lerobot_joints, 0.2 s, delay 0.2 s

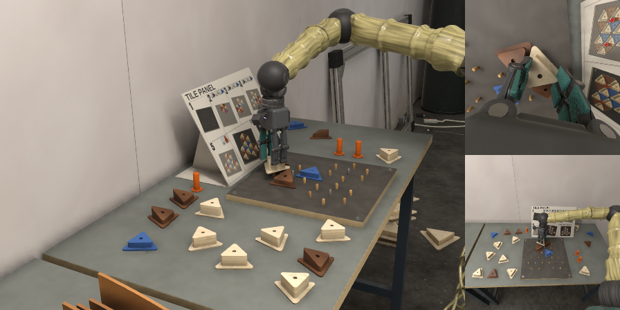R joints 117 76 56 116 -88 -80 30, 610 -457 86, 0 1 -100, 15 -99 -1, 45. Torso joints 662. Base. Camera 1255 821 625, -35 -87 -35, -92 38 -3
{"j1.pos": 116.5, "j2.pos": 76.4, "j3.pos": 56.0, "j4.pos": 116.5, "j5.pos": -88.0, "j6.pos": -80.0, "j7.pos": 29.6, "grip.pos": 41, "t1.pos": 662.2, "forward.pos": 0.0, "left.pos": 0.0, "turn_left.pos": 0.0}

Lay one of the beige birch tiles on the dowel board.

{"j1.pos": 116.3, "j2.pos": 76.4, "j3.pos": 55.8, "j4.pos": 116.4, "j5.pos": -88.2, "j6.pos": -79.7, "j7.pos": 29.6, "grip.pos": 31, "t1.pos": 662.3, "forward.pos": 0.1, "left.pos": 0.0, "turn_left.pos": 0.0}
